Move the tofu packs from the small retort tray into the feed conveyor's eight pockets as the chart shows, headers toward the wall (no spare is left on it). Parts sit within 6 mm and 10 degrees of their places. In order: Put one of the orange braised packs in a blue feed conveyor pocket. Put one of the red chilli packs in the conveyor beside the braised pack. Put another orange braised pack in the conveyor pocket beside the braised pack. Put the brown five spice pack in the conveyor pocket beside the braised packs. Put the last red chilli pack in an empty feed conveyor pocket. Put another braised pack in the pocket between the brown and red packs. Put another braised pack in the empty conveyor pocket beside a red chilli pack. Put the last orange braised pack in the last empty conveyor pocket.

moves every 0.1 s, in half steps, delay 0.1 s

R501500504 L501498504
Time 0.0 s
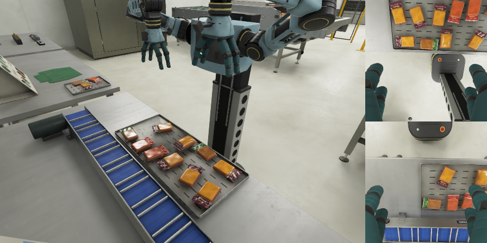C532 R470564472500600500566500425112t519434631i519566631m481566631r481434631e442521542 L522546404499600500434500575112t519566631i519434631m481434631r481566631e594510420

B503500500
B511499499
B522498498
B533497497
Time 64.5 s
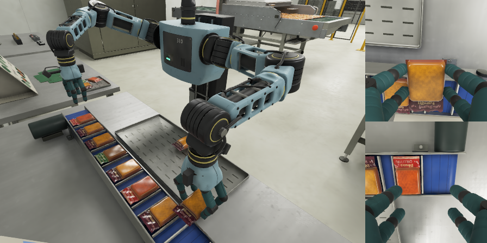C532 R389593449500600500436500577063t519460631i519540631m481540631r481461631e401523524 L507603327500600502568502427048t519532631i519468631m481468631r481532631e560543382

L482508438
L488510462
L494508481
hold
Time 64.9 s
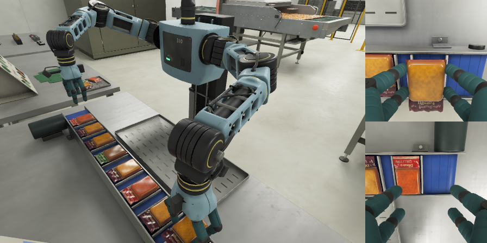C532 R389593449500600500436500577063t519460631i519540631m481540631r481461631e401523524 L503604314499600502564502423048t519532631i519468631m481468631r481532631e545543379

hold
hold
L503510504
L503522505498502500500
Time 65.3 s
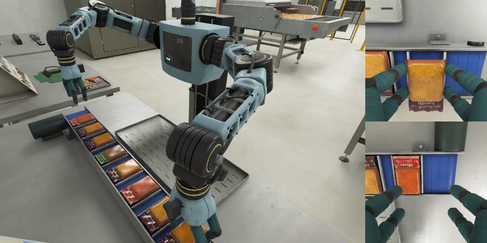C532 R389593449500600500436500577063t519460631i519540631m481540631r481461631e401523524 L502605313499600501564501423048t519532631i519468631m481468631r481532631e543544378

L505532505
L503532505
L503526504
L501518504
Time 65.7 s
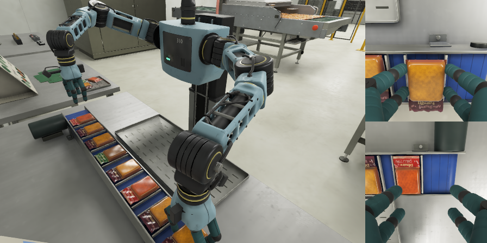C532 R389593449500600500436500577063t519460631i519540631m481540631r481461631e401523524 L503610313499600500563500423048t519532631i519468631m481468631r481532631e544545378

hold
hold
hold
hold
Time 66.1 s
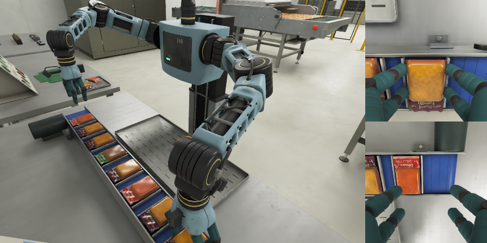C532 R389593449500600500436500577063t519460631i519540631m481540631r481461631e401523524 L503613313499600500563500423048t519532631i519468631m481468631r481532631e543546378

L501498504t500495499i500508499m500508499r500492499
Lt500499500i500499500m500499500r500499500
Lt500502500i500498500m500498500r500502500
L501496504t500504500i500496500m500496500r500504500
L501484504t500511500i500491500m500490500r500511500
L501470506500500498500t500510500i500491500
L504442507r500507500e503472504
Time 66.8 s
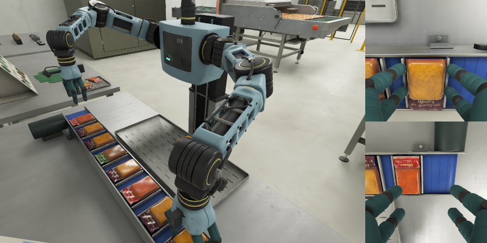C532 R389593449500600500436500577063t519460631i519540631m481540631r481461631e401523524 L503613313499600500563500423055t519535631i519465631m481465631r481535631e544546378

L509418513t500502500i500497500m500497500
L520396520m500499500r500501500
L531388531
L535398534
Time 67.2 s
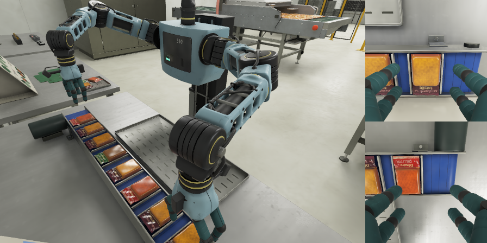C532 R389593449500600500436500577063t519460631i519540631m481540631r481461631e401523524 L504600314500600499563500423071t519544631i519457631m481457631r481543631e547541379

L532414530
L523440524
L514460518
L506478511
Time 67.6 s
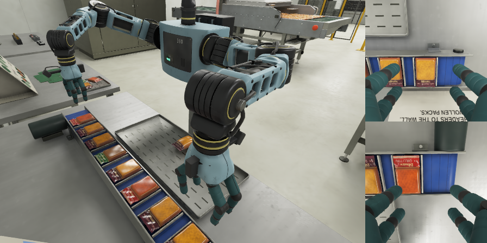C532 R389593449500600500436500577063t519460631i519540631m481540631r481461631e401523524 L510585319499600499564500423071t519544631i519457631m481457631r481543631e555538381

hold
hold
hold
hold
